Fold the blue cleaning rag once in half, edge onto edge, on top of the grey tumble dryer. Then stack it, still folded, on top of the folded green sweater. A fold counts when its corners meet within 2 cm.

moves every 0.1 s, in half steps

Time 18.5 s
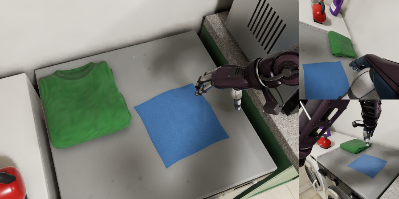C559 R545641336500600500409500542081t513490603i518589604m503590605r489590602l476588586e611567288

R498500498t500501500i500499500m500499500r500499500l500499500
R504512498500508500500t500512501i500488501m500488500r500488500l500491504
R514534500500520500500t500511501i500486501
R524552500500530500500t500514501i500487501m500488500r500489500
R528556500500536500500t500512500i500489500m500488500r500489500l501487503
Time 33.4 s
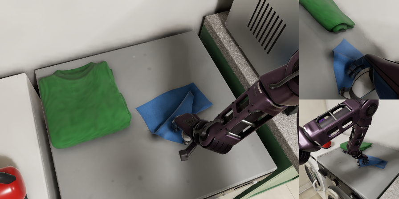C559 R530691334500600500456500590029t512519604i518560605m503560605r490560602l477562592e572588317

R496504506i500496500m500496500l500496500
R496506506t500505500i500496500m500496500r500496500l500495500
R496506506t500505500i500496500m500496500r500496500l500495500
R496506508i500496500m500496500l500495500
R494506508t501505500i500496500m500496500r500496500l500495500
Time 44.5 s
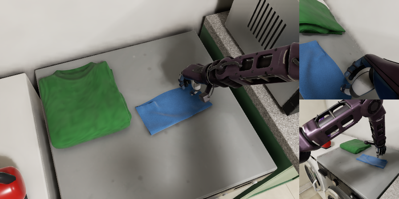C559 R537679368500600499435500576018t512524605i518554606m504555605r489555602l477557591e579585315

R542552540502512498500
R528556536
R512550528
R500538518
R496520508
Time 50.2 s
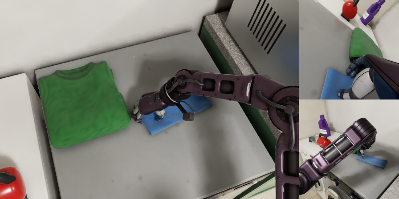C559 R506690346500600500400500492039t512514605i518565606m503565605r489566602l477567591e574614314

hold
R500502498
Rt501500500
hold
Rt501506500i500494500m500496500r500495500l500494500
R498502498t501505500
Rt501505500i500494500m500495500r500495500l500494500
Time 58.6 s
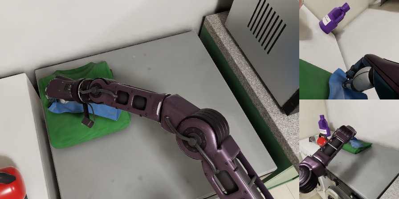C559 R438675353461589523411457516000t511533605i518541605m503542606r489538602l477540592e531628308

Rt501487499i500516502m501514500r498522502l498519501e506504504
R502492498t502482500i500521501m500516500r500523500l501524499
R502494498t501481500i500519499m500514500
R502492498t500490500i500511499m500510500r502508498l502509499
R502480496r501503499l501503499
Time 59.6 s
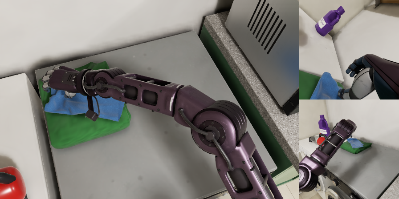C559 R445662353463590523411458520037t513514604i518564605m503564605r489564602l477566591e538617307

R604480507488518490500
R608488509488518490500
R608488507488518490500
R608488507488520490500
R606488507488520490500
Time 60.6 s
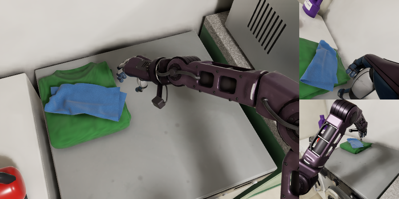C559 R494657357480597514418476552037t513514604i518564605m503564605r489564602l477566591e567593298

R554494504494510494500
R528496502
hold
R500498498500500498500
hold
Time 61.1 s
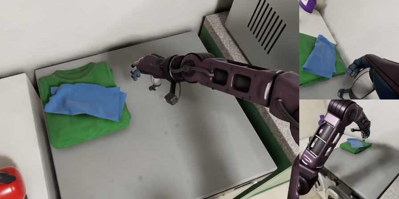C559 R501656357483598511419480556037t513514604i518564605m503564605r489564602l477566591e570591296

hold
R470514508502498502500t500506500i500495500m500495500r500495500l500494500
R438530517504494506500
R418542525504492508500i500495500m500495500r500495500l500494500
R416542525506492510500t500505500i500495500m500494500r500495500l500495500
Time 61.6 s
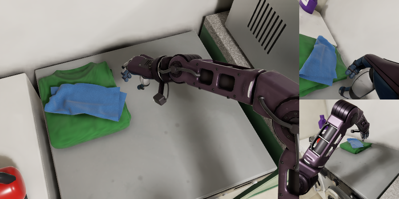C559 R492660360481597512418477553027t513519605i518560605m503559605r490560602l477560591e564597301

R422540523506492510500t500504500i500495500r500495500
R428542519506492510500t500504500
R446548514504494506500t500504499m500498499
R468554508t500499500m500499500
R486548502502498502500t500501500
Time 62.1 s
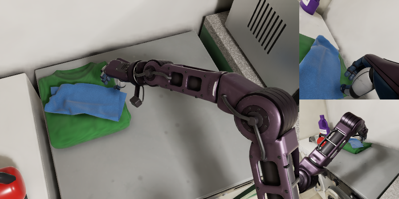C559 R477672365476596514417472548017t513524604i518555605m503554605r490555602l477557591e555609309

R498538498
R506520494t500501500
R512510490
R514508488
R516506488t500495502
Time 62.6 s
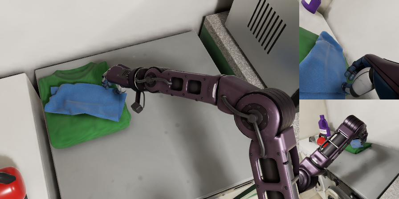C559 R478676364475596515417471547011t512530603i518555605m503554605r490555602l477557591e557612311

R518504486t500492502
R518502486t500490503
R518502486t500488503
R516504488t500487503
R512504490t500487502
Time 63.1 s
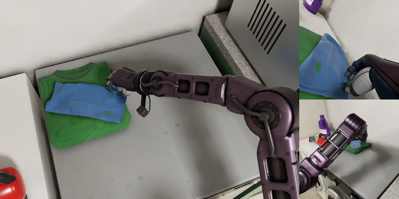C559 R482676361474595515417470547012t513529604i518555605m503554605r490555602l477557591e560610311

R508502494t500486502
R504490496
R502472498t500486502
R498450496498500498500
R494432496498500496500t500500499e486464472
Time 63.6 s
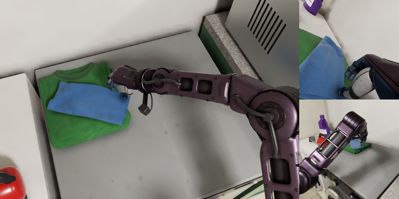C559 R483672361475596514417471548026t513515606i518555605m503554605r490555602l477557591e561606308

R490422494496500492500t500507499e476462466
R488420494494500490500t500509499e470466464
R486420494494500488500e472474470
R484422494494500488500e480486482
R486422496494500488500e488498494
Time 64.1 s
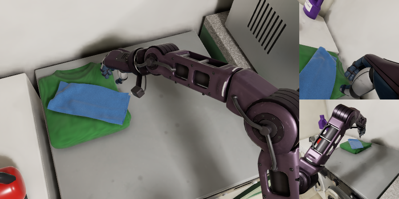C559 R480654360482598510415480548018t513523605i518555605m503554605r490555602l477557591e555599301

R488426496494502490500e488504500
R494450496e492504500
R496476496e496502500
Re500502502
hold
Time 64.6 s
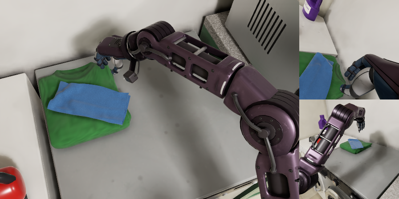C559 R478644360487599507414485550018t513524605i518555605m503554605r490555602l477557591e553599301

hold
R478502508496504510500
R454504520490510520500
R432510531486514528500
R426510535486516532500
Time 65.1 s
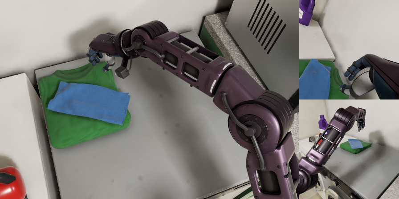C559 R471644363477597503419479555018t513524605i518555605m503554605r490555602l477557591e548605304

R426510533486516534500
R428508533486516534500
R434508529488514530500
R446506524490512526500
R468504512494508516500
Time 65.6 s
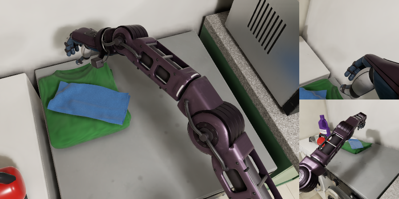C559 R454647371454589497433468566018t513524605i518555605m503554605r490555602l477557591e534623308

R488500504498504508500
hold
hold
hold
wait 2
R502496496
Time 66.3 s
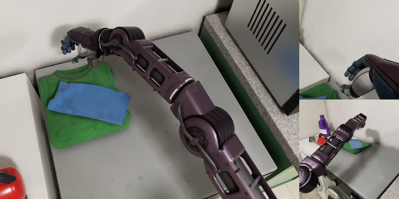C559 R452647372451587497435466568018t513524605i518555605m503554605r490555602l477557591e532626308

hold
hold
hold
R524506508492504504500
R548516522482510508500
R570524535474516512500
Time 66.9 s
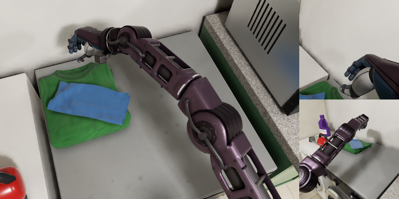C559 R457649374448585493439469573018t513524605i518555605m503554605r490555602l477557591e536624309

R576528539470518512500e564506533
R578530539470518512500e562512531
R578530539470518512500e554516528
R578530539470518512500e544518520
R578528539470518512500e536520518
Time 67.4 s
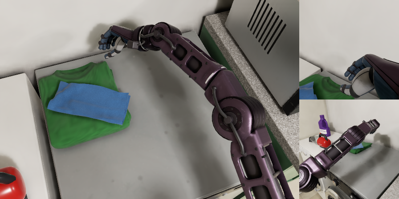C559 R475656384438576481453483587018t513524605i518555605m503554605r490555602l477557591e550626316

R576528539470518512500e526526516
R574528537472518512500e520526516
R564526531474516510500e512530512
R552520526480514508500e504526508
R532510514488508506500
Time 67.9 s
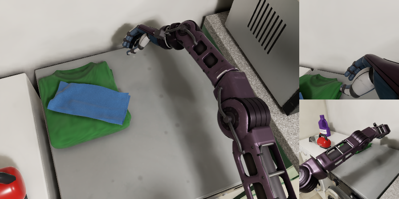C559 R490662392428565475466499594018t513524605i518555605m503554605r490555602l477557591e554632319

hold
hold
hold
R500500496
R486496492504500502500t500492500i500508500m500508500r500508500l500508500
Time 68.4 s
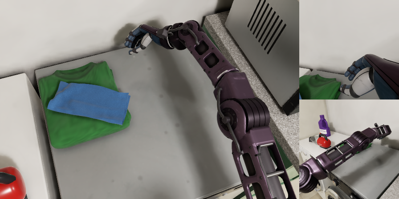C559 R491662393428564475467499594018t513524605i518555605m503554605r490555602l477557591e554633319

R462490482510500508500
R434482469516500514500l500506500
R416478459522502516500
R406476449524504512500
R406476441524508506500
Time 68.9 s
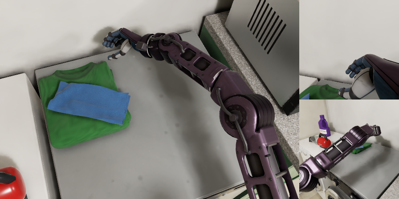C559 R473658385422560486469482593033t513516605i518563605m503562606r490563602l477564592e554626317

R407480433524510500500
R413484425524514492500
R421492421522516482500
R431496423518516474500e434444447
R445502428514516468500e440458451
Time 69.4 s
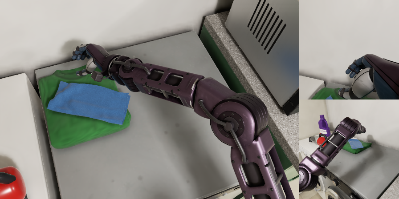C559 R454656369429570505476469592034t513516605i518563605m503562606r490563602l477564592e545615309

R459512432510514464500e458480468
R471522434504510460500e474498484
R479526434498506460500e480508494
R487528432494504460500e482514498
R493530430492500460500e484518502
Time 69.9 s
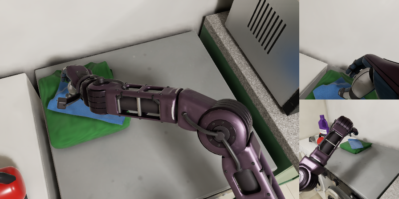C559 R449662354455589510474477594034t513516605i518563605m503562606r490563602l477564592e538614305

R498534442494498466500e486522504
R500538460496498478500e490526510
R502542480498500490500e496530514
R502544492e500530516
R502542498
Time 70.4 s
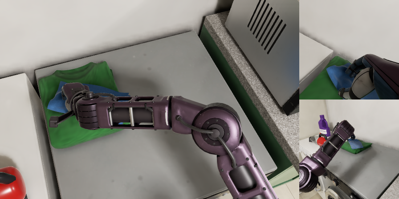C559 R449672347468594507471483594034t513516605i518563605m503562606r490563602l477564592e536620307

R500536498
R500524498
hold
hold
hold
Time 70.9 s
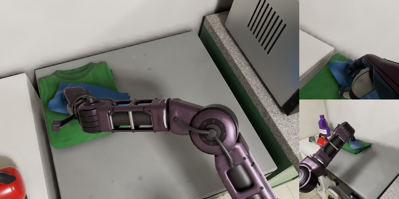C559 R449676347467594506471483594033t513517605i518563605m503562606r490563602l477564592e535622308

R500502498
Rt499505500i500495500m500494500r500495500l500494500
R500500500
R498500504t499506500i500495500r500495500
R498498506t500505500i500495500m500494500r500495500l500495500
R498498504t500504500i500495500m500494500r500495500l500495500
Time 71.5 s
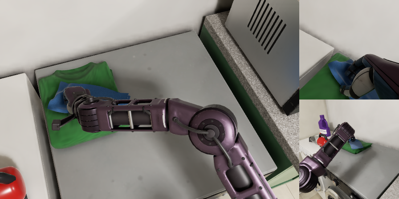C559 R449677348468594506471483594021t513522605i518557605m503556606r490557602l476558592e535623308

R498498504t500504500i500495500m500494500r500495500l500495500
R498498504t500505500i500495500m500494500r500495500l501495500
R498498504t500505500i500495500m500494500r500495500l501495500
R498500504t500505500i500495500m500494500r500495500l500495500
R498502504t500505500i500494500m500494500r500495500l500495500
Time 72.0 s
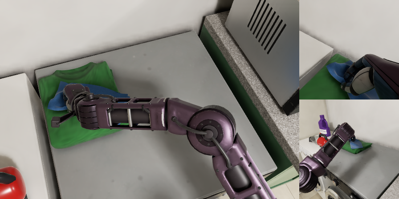C559 R448676350467594507471483594007t513529605i518549606m503547606r490550602l477550592e534623308

R498502504t499506500i500494500m500493499r500495500l500495500
R498502504t499506499i500494499m500493499r500495500l500495500
R500504504t500507500i500494499m500493499r500495500l500495500
R500504502t500507499i500494498m500499499r500495500l500495500
Rt500508499r500495500l500496500
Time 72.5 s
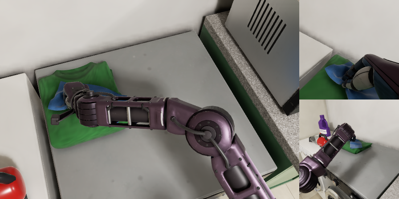C559 R448676351467594507471483594000t513532606i518543606m503541606r489543603l476542592e534624308

Rt500508497i499497499m500497499r500495500
R502502498t501512496i499495499m501495499r500498499
R502488496508500502500t501516494i498493497m501493498r501496498
R502468494516500506500i499492497
R502448494526500510500t501516494i499492497r501498499
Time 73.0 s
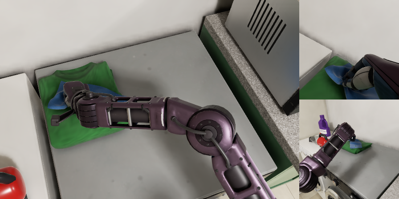C559 R448674351466593511471478593000t512534605i517542605m503541606r490539602l476540592e534622307

R502438492530502510500e516474496
R502442494532500510500e518486502
R502450494530500510500r500501500e516490504
R502466496520500508500
hold
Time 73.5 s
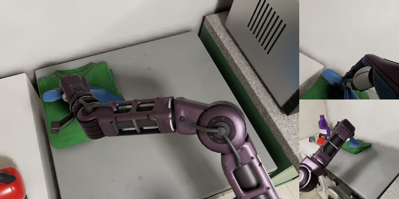C559 R448661351459586532473456586000t513534605i518542605m503541607r490539601l476540592e538618307

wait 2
Rr500501500
hold
R500492496506498502500
R500480496514496504500
R500470494522496508500
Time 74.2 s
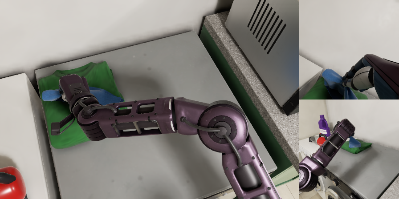C559 R448660351458584535473452583000t513534605i518542605m503541607r490540601l476540592e538618307

R500464494524496508500
R500466494524494508500
R500468494524494508500
R500476494518496508500
hold
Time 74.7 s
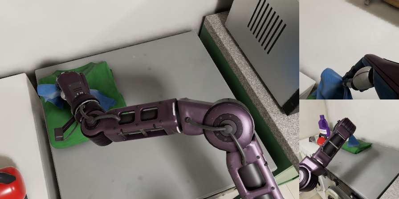C559 R447652351451573548474435572000t513535605i518542605m503541607r490540601l476540592e540616308

hold
R500498498502500500500
hold
hold
hold
R520484498496490492500
